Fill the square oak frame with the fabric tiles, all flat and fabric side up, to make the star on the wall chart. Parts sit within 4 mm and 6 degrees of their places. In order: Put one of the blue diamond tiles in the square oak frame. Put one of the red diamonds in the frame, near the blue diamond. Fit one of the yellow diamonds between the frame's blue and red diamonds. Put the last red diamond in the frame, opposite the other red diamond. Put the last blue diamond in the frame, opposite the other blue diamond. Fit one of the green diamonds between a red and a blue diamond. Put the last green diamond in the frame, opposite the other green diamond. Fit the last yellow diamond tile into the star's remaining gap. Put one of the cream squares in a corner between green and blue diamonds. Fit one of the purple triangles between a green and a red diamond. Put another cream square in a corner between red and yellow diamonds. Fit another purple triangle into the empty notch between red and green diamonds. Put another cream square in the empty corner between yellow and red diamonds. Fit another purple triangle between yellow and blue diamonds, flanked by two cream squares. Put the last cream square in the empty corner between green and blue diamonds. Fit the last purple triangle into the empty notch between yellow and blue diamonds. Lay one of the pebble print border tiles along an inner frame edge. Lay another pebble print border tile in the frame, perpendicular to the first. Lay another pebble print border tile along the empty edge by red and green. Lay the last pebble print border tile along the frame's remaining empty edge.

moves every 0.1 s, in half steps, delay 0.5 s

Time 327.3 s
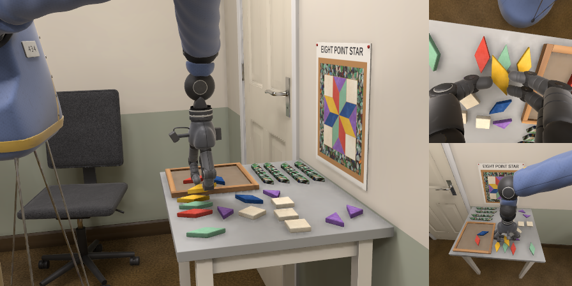C512 R489593552500600500467500595027t500474659i515523660m485523660e494458461

R498514559500474500500e510514552
R498510529502486499500e504512523
R499506510
hold
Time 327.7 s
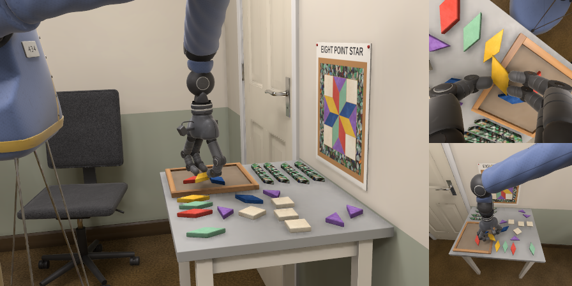C512 R489594579500600500430500572027t500474659i515523660m485523660e502458488

R498500501
hold
hold
hold
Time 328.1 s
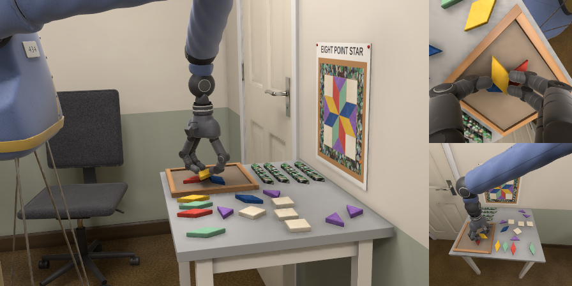C512 R489597591500600500418500558027t500474659i515523660m485523660e503460497

R497506502
R497514502500498500500
R497514502
R498512504
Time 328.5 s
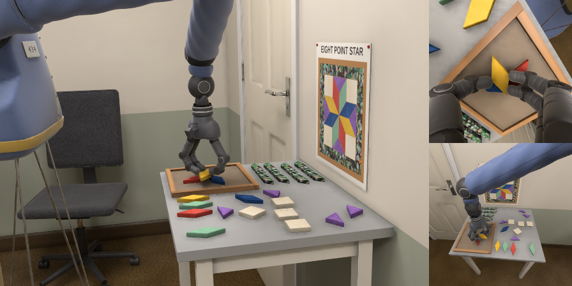C512 R489597591500600500419500558027t500474659i515523660m485523660e503460497

R500508507
R502504511t500506496m500496499
R499502510
R497502506
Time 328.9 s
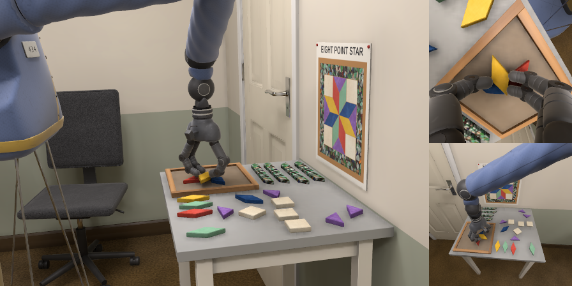C512 R489600591500600501418500557027t500474659i515523660m485523660e503462497

hold
hold
Rt500504498i500496499m500497500
Rt500501500i500499500m500499500
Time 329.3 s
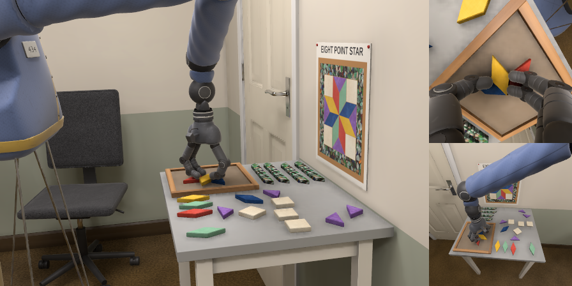C512 R489601593500600500418500557027t500474659i515524660m485523660e504463499

Rt500499500i500501500m500501500
Rt500498500i500503500m500503500
Rt500497500
Rt500498500
R499498503
R499490503t500499500
R497480499
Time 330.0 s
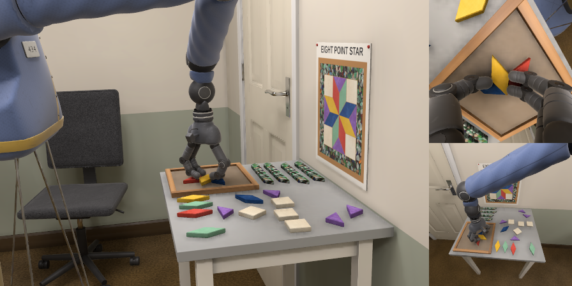C512 R489601593500600501418500557027t500474659i515523660m485523660e504464499

R496468489500502500500t500501500m500501500
R494462471500506500500t500501500e492472467
R491464433500514500500e487470426
R487472396498522501500
